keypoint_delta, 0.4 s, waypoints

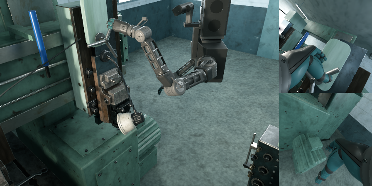R 221 1292 2115, 0 100 0, -100 0 7, 96, tips 15 -12 123, 21 106 124, 4 106 125, -13 107 122. L -150 358 1398, -35 17 92, 88 39 27, 57, tips 15 -11 125, 21 -83 125, 4 -83 125, -13 -84 121. Base. Camera 2291, -2 51 86, 100 3 0

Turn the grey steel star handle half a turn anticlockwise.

R500500500 L504494517473519488489509489t500500500i500501500m500501500r500500500 B500500500
